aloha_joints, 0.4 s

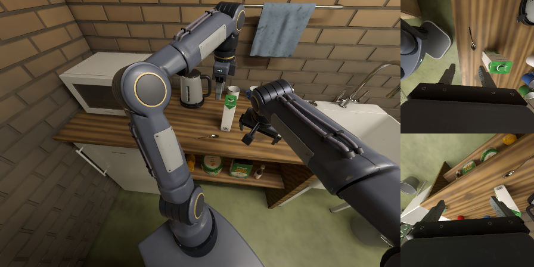R joints -61 43 -2 70 -27 70 50, 404 202 227, 38 11 -92, -28 96 0, 110. L joints 32 5 27 68 -23 104 -66, 382 396 318, -1 0 -100, 81 59 -1, 56. Torso joints 505. Camera 21 64 617, 42 52 -74, 78 -62 0
[0.560, 0.090, 0.463, 1.189, -0.402, 1.822, -1.153, 0.51, -1.070, 0.744, -0.031, 1.215, -0.464, 1.214, 0.868, 1.00, 0.505]

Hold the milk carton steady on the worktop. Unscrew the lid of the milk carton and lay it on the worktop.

[0.514, 0.380, 0.522, 0.904, -0.561, 1.845, -1.912, 0.51, -1.184, 0.922, -0.120, 1.270, -0.709, 0.721, 0.995, 1.00, 0.505]
